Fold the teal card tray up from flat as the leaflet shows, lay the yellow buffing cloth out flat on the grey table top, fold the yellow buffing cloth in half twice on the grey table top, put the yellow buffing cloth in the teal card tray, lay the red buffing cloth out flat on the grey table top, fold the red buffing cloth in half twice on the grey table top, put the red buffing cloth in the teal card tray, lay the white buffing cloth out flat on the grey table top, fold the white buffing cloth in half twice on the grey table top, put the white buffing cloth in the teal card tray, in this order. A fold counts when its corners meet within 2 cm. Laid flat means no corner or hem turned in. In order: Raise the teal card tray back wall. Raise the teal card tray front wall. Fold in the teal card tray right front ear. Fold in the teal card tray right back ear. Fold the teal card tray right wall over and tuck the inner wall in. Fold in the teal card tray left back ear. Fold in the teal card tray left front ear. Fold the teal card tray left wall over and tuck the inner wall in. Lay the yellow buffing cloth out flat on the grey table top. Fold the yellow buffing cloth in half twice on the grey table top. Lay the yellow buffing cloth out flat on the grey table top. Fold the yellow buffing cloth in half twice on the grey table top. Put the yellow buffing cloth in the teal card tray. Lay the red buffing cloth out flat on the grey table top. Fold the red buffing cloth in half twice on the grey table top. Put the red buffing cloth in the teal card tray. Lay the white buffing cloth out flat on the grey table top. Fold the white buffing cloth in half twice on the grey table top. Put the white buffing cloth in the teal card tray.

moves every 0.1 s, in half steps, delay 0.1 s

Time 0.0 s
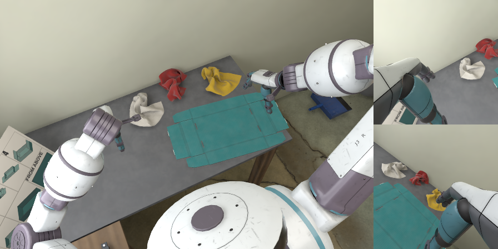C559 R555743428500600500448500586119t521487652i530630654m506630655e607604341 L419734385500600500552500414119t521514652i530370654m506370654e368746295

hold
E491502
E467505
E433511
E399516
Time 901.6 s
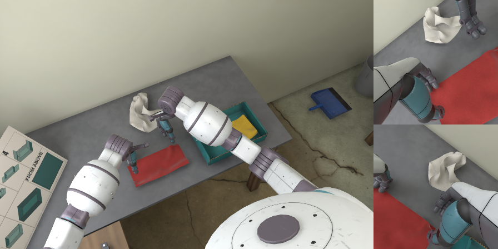C559 R463798416519588457453547575047t521524653i530591654m506592655e562767366 L425808385513594469538466414047t521476653i530408655m505409655e389736270

hold
L500502500
hold
L500502500
L500502500
hold
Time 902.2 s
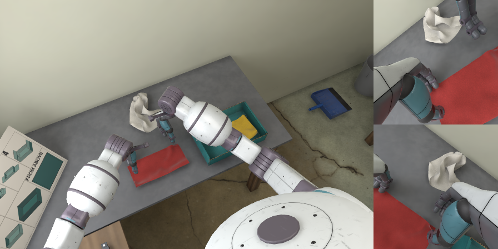C559 R463798416519588457453547575047t521524653i530591654m506592655e562767366 L425808385513594469538466414047t521476653i530408655m505409655e389736270

L500502500
L500502500
L500502500
hold
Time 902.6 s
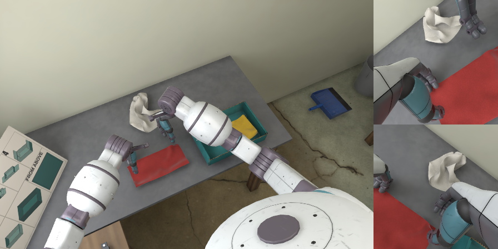C559 R463798416519588457453547575047t521524653i530591654m506592655e562767366 L425808385513594469538466414047t521476653i530408655m505409655e389736270

hold
hold
L500502500
hold
L500502500
hold
L500502500
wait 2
Li499499500
L499502497
L497502496i500498500
L496502495
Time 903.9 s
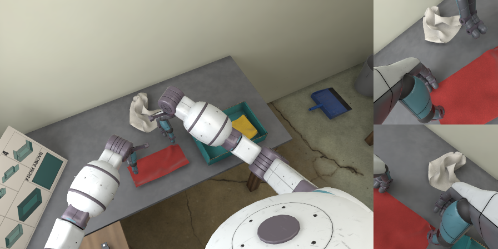C559 R463798416519588457453547575047t521524653i530591654m506592655e562767366 L424809385513594469538466414047t521476653i529409654m505409655e389736270

L496502495
L496502495
L496502495
L496502495
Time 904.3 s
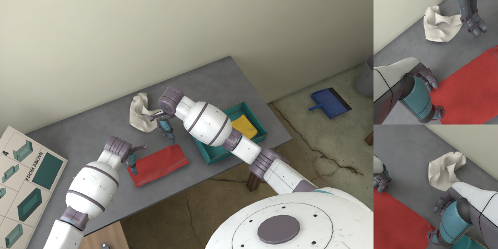C559 R463798416519588457453547575047t521524653i530591654m506592655e562767366 L424809384513594469537466414047t521476653i530408654m505409655e389736269

L496502495
L496502495
L496502495i500499501
L496502495
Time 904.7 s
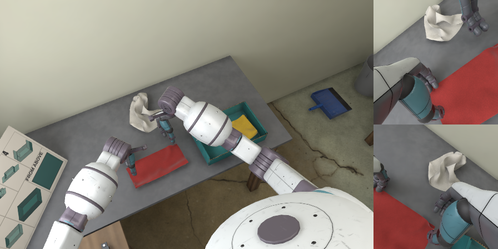C559 R463798416519588457453547575047t521524653i530591654m506592655e562767366 L423809383513594469537466414047t521476653i530408655m505409655e388736268

L496502495
L496502495
hold
hold
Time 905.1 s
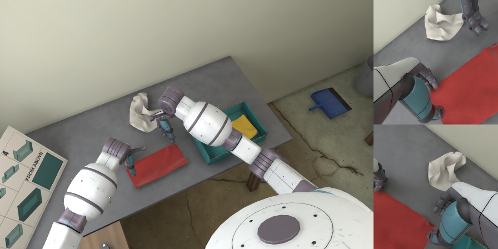C559 R463798416519588457453547575047t521524653i530591654m506592655e562767366 L422808382513594469537466414047t521476653i530408655m505409655e388736267

hold
R500500500504500502500
R501500498511502504500t500501500i500499500m500499500
R505502496519502508500t501504500 Li500498499
R505502496524504511500t500501500
